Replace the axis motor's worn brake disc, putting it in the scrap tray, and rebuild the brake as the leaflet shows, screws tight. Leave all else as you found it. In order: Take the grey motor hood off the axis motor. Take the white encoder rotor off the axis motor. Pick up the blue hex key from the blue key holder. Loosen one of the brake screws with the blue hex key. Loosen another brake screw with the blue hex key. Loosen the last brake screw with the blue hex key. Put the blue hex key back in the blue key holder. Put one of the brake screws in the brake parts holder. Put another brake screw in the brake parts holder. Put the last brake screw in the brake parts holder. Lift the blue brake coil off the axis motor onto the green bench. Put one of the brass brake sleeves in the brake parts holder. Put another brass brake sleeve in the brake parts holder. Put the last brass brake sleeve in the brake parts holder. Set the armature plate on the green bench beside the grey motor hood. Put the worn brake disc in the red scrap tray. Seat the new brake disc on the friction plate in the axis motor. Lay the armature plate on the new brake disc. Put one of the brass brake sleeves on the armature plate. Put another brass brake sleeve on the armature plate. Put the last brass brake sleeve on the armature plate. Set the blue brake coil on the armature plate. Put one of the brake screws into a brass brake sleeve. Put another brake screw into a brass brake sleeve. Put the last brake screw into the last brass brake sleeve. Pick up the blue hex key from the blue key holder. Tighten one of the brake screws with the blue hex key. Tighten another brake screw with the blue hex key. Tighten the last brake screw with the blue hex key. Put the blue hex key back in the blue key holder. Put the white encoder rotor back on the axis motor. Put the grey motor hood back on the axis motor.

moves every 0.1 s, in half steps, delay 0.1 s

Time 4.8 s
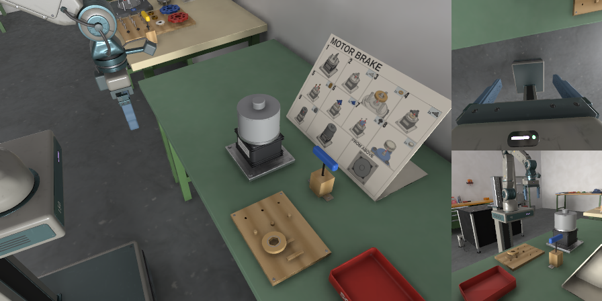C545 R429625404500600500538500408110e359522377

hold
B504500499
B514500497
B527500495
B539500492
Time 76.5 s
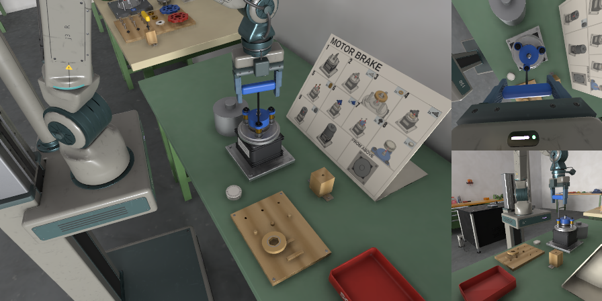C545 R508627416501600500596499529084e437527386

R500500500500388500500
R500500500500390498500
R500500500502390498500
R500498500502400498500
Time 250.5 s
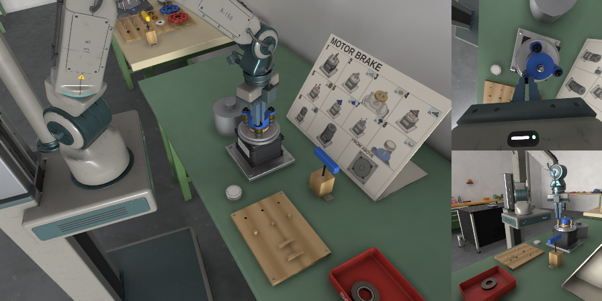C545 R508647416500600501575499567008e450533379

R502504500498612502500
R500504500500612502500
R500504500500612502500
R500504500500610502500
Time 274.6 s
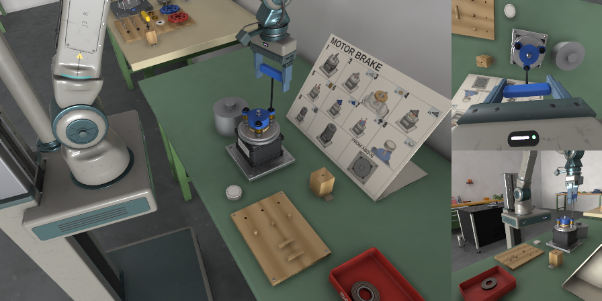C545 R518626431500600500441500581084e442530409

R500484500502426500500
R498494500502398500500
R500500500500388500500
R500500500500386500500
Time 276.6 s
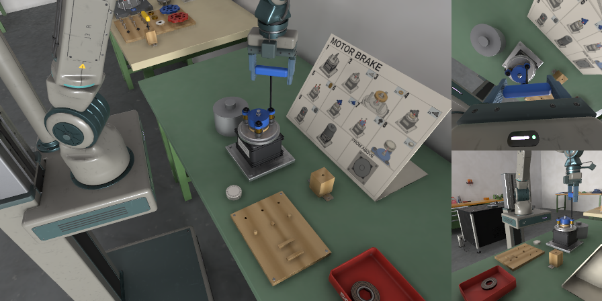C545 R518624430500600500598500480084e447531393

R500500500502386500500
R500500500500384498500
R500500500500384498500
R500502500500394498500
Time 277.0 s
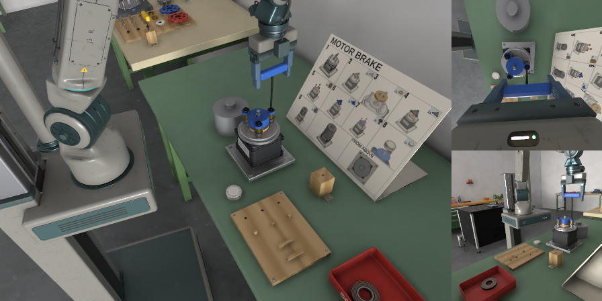C545 R518624430500600500579500562084e449532388

R500508500502434500500
R500514500
R500510500500496500500
hold
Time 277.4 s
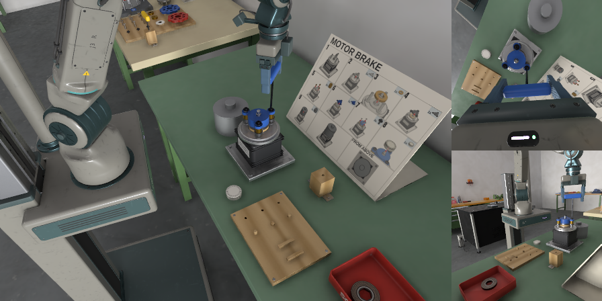C545 R518626430500600500538500592084e451533385

hold
R500502500500548500500
R500502500500594502500
R500502502500612502500
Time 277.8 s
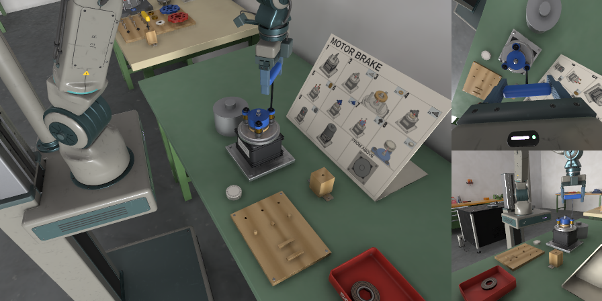C545 R518626430500600500550500587084e451533386

R500502502498612502500
R500502500498612502500
R500504500500610502500
R500504500500612500500
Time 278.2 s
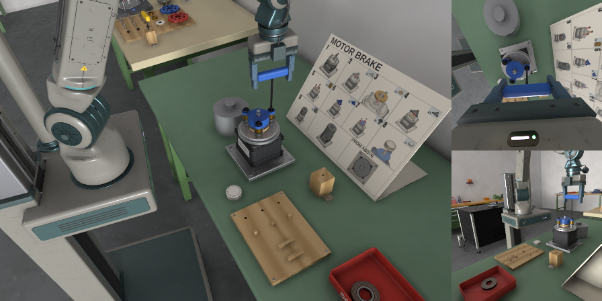C545 R518626431500600500598500520084e448531392

R498504500500612502500e494498513
R500504500500612502500
R500502500500612502500
R500502502498612502500
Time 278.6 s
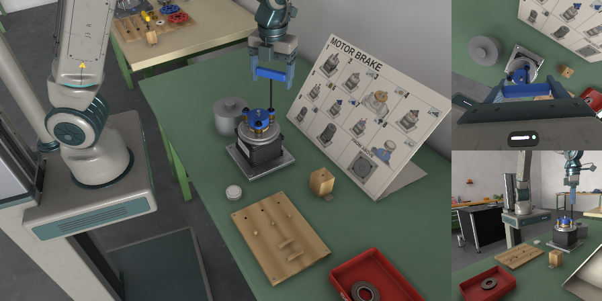C545 R518626431500600501580500441084e447531395

R500502502498612502500
R498502500500610502500
R498502500500610500500
R498502500500612502500
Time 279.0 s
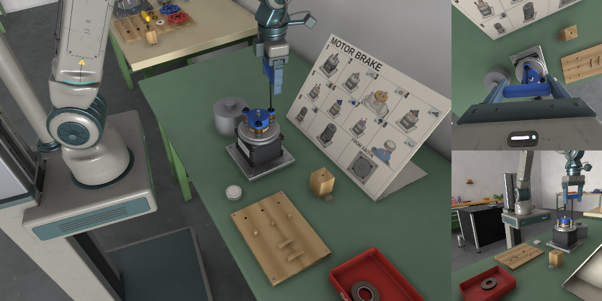C545 R518626431500600500509500400084e445530399

R500502500500608502500
R500502500500588502500
R498502500500564502500
R498502500500534500500
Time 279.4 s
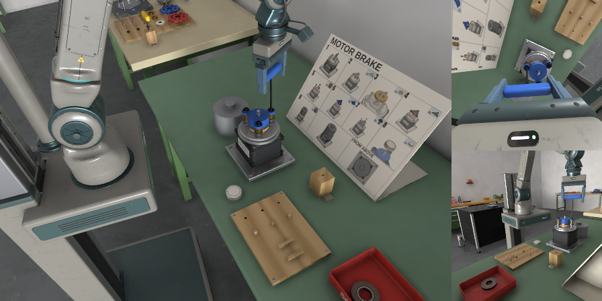C545 R518626431500600500438500422084e444530403

R498502502500512500500
hold
hold
R498502500500522500500
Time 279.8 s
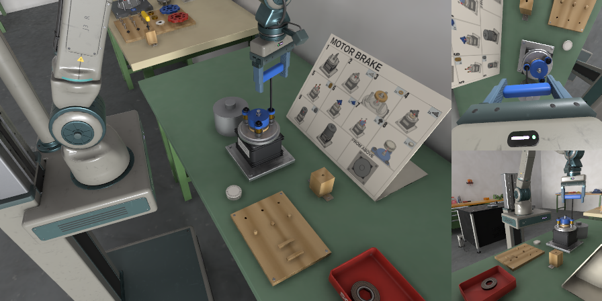C545 R518626431500600500427500432084e444530403

R498502500500540502500
R498502502500542502500
R498502502500534500500
R498502502500522500500e503500496
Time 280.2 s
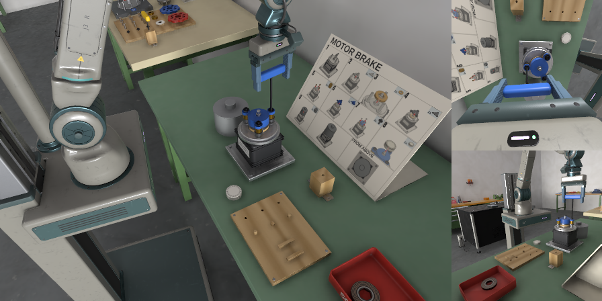C545 R518626431500600500415500447084e444530404

hold
hold
hold
R498502502500508500500
R498502502500510500500
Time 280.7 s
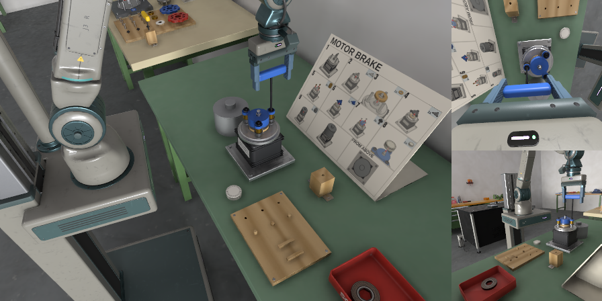C545 R518626431500600500411500454084e444530404

R498502502500510500500
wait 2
R498502502498494500500
R498498502498480500500
R498488502498480500500
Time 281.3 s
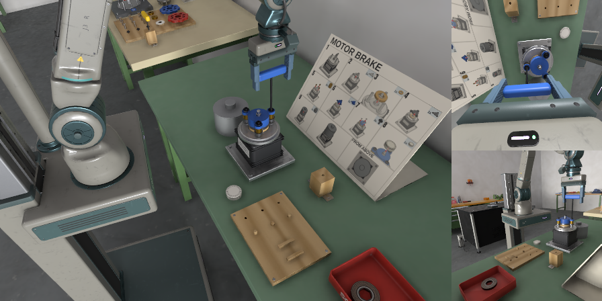C545 R518626431500600501412500453084e444530403

R498478502500482502500
R500474500502452502500
R500476500502414500500
R496478499500396500500
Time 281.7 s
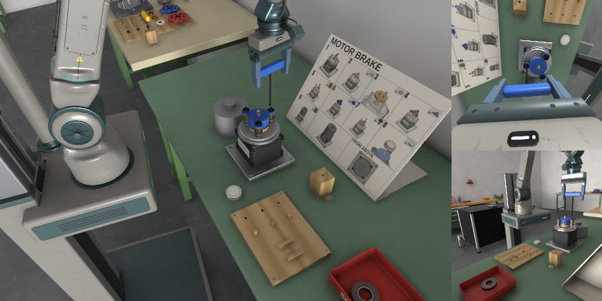C545 R517622431500600500425500434084e443529403

R488480500500394500500
R482486501500392500500
R474490500502392500500
R469490501502392500500
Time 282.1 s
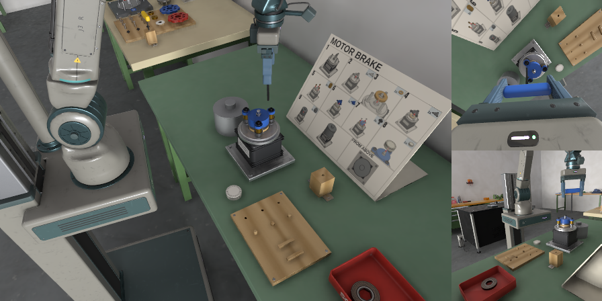C545 R515618431500600500494500400084e440528399

R467490501500392500500
R467492501500392500500
R469492501500394500500
R474496500502394498500
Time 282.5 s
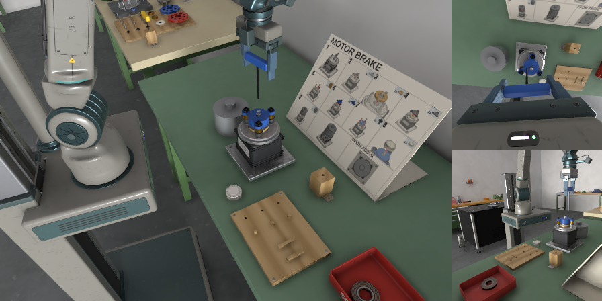C545 R508617431500600500569500427084e435526397

R476502500502392500500
R478508501500392500500
R482512499500392498500
R486514500500392498500
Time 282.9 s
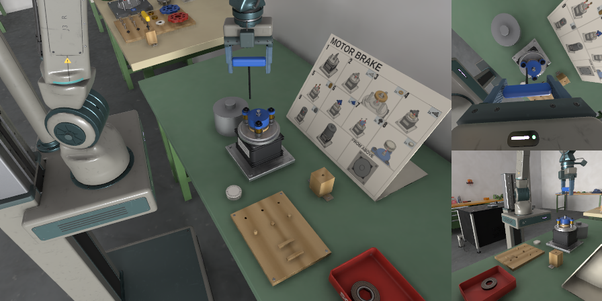C545 R503617431500600500600500500084e431525395

R490516500500392500500
R494516499500392500500
R496514499502400500500
R498516500502438498500
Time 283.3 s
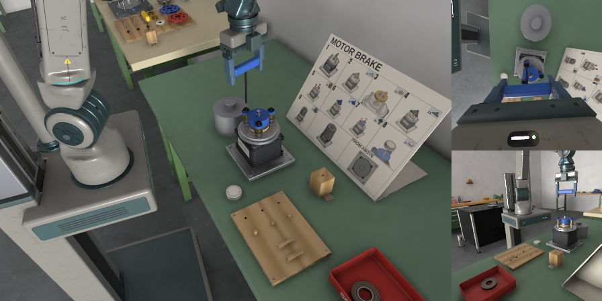C545 R500621431500600500569500573084e431525394

R500518500500478498500
R500512500500496500500
hold
hold
